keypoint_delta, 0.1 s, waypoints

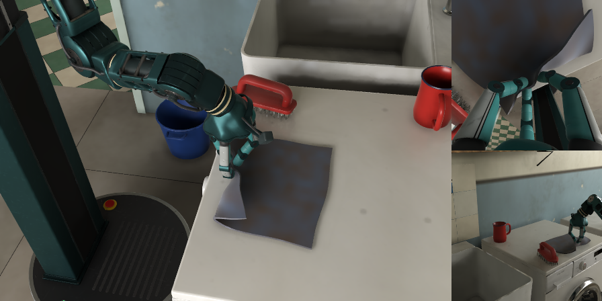R -37 755 732, 2 100 1, -96 2 -27, 13, tips 0 -6 151, 24 14 153, -10 6 150. Camera 807, -5 70 71, 100 7 0

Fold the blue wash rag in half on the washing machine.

R574486488451500487476494496t500506497i500500500m512493493
